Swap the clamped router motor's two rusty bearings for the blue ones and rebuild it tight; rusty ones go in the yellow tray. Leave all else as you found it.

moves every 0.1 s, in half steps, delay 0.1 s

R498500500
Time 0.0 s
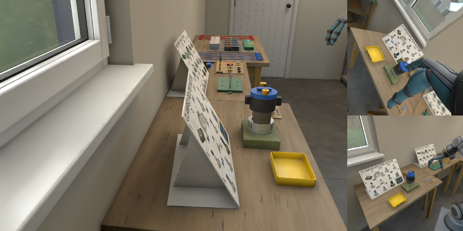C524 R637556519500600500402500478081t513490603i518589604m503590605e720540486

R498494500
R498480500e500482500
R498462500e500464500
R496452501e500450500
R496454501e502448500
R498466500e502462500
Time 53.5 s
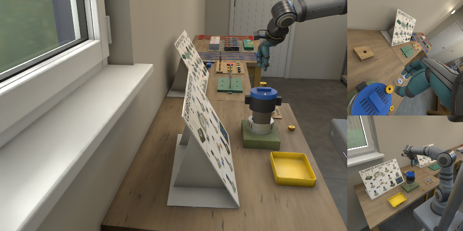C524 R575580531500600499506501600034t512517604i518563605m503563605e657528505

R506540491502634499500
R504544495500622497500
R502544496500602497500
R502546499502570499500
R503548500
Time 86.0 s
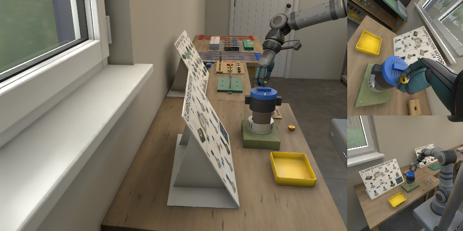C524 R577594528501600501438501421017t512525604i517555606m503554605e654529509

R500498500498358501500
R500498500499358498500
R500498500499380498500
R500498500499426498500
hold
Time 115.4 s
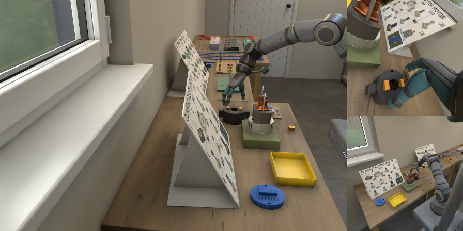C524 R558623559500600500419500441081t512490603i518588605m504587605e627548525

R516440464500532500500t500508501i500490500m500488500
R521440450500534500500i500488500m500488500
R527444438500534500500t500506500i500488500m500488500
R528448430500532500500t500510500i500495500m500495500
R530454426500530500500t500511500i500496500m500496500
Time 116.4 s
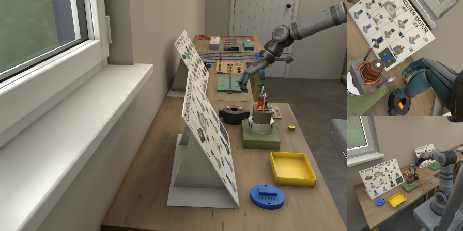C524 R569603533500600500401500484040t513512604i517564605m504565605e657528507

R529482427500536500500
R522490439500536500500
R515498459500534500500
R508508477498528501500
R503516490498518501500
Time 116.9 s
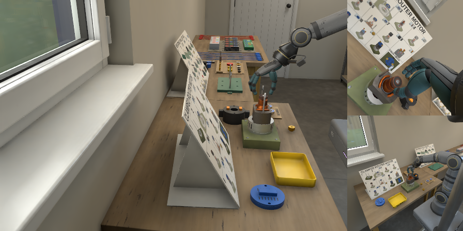C524 R575600519500600500400500510041t513512604i517566605m504566605e673527505

R502522499
R498516501
R498510501
hold
hold
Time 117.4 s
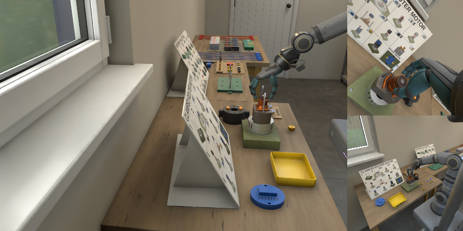C524 R575603518499600500401499515041t513512604i517566605m504566605e673527504

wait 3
R501500502t500505500i500495500m500495500
hold
Rt500505500i500495500m500495500
Rt500504500i500495500m500495500
Rt500504500i500495500m500496500
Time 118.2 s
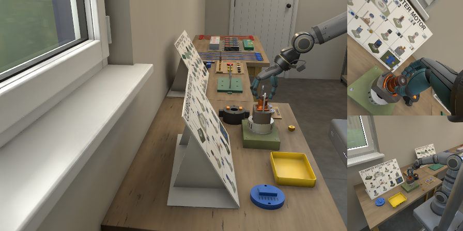C524 R575603518499600500401500515031t513517604i517561605m504561605e673527504

Rt500504500i500495500m500495500
Rt500504500i501500500m500495500
Rt500501500i500499500m499500500
R500500500t501512497i500492498m500498499
Rt502522493i499484495m500494497
Rt503529489i499480493m500490496
Rt502527489i499481493
R498496501t502528489i499480493m501489496
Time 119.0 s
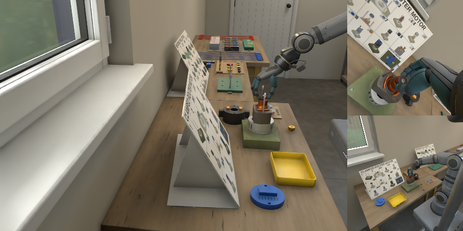C524 R575604518499600500401500515022t513522604i518556605m503557605e673527504

Rt502527489
R500494503
R500492503
R500490503
R498488501
R500486500
R500484500
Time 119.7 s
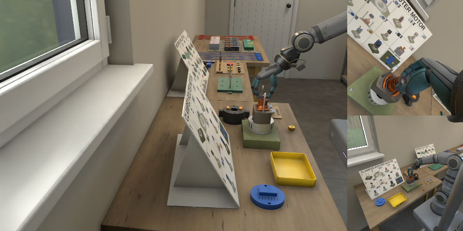C524 R575603518500600500401500515022t513522604i517556605m504557605e673527504

R501476502
R498464501
R492448493502498499500
R486442481502494499500
R471454457500490500500
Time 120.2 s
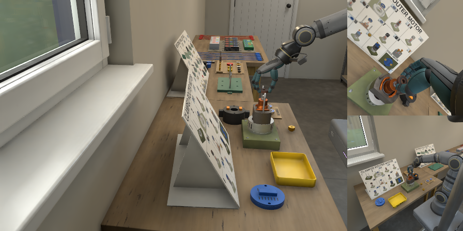C524 R575597518499600500401499515022t513522604i517556605m504557605e675527504

R458476432499488498500
R453506405499488498500
R457534390500488500500
R478558385498488501500
R499574390498488501500
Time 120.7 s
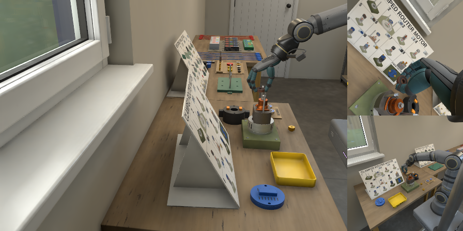C524 R567593503500600500400500507022t513522604i517556605m504557605e669527503

R527586401498488501500
R547592411500488500500
R565594426500488500500
R574594436500490500500
R578592448498490501500
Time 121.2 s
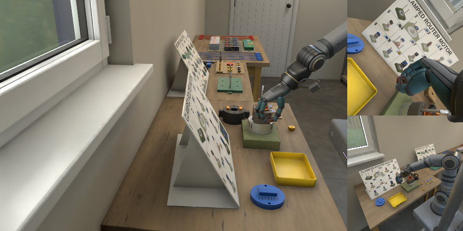C524 R572611481500600501400500498022t513522604i517556605m504557605e666527501

R577588459499490498500
R562578472499490498500
R540566483499492498500
R519544491497494500500t501527489
R508524497
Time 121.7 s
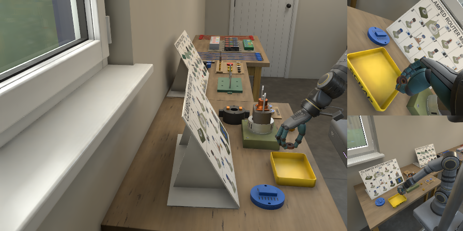C524 R587629473500600501400500491022t513522604i517556605m504557605e664527499

hold
hold
hold
hold
hold
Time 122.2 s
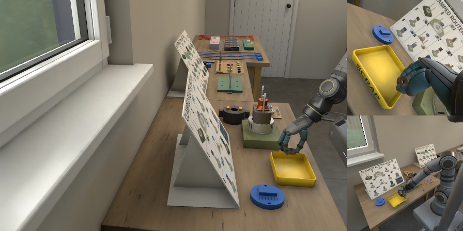C524 R588632472500600500401500490022t512522604i517555605m504557605e662527499

R497516502
R496532501
R497544500
R496544498
R499536498
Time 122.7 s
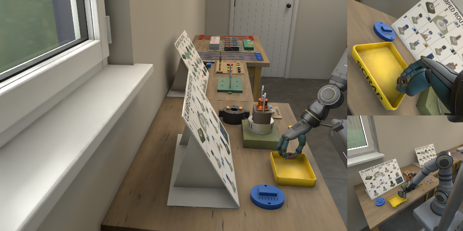C524 R588638472500600500401500490022t511522604i517555605m504557605e657528499

R500526500
R500516500
Rt504527489i500482493
hold
hold
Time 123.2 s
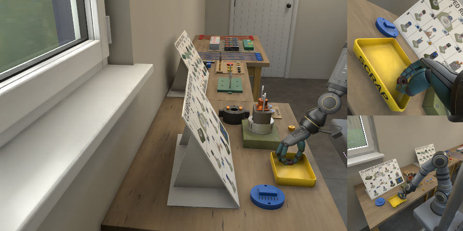C524 R588642472500600500401500490022t511522604i518555605m504557605e650530500

Rt503521493i499487496m500491497
R500500503t501508498i499496499m500497499
R500498503t500499500i500501500m500501500
R500494503t500499500i500502500
R500480503t500499500i500502500m500502500
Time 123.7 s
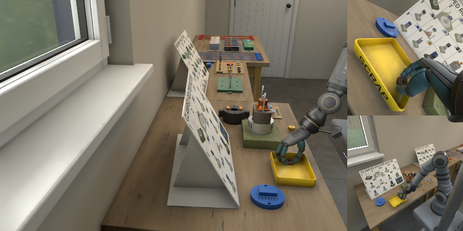C524 R588642472500600500401500490025t511520604i518556605m504558605e650530500

R500464500t500499500i500502500m500502500
R500450500t500495500i500505500m500506500
R500450500t501493500i500507500m500507500
R498464501t501495500m500505500
R498482501m500502500
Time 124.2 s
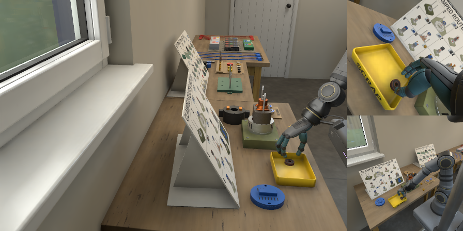C524 R588634472500600500401500490037t512514604i518563605m504565605e659528499

R498494501i499502500
hold
hold
R495482504500502500500t501497500i500503500m500502500
R489462505500504500500t501492500i500508500m500508500
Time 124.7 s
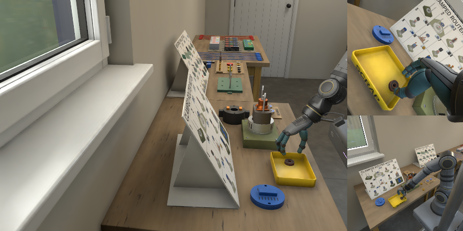C524 R588633472500600500401500490040t512513604i517566605m504566605e661527499

R471440514500506500500t500487500i500513500m500513500
R454426521500508500500t500487500i500513500m500513500
R438418533500510500500
R429412542500510500500
R429410552500508500500
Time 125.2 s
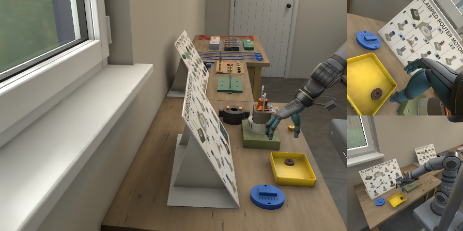C524 R579619476500600500400500496071t513498604i518581605m504581605e666527500

R433410561500508500500
R441412572500508500500
R454416583500510500500
R472422594500510500500
R491432603500510500500
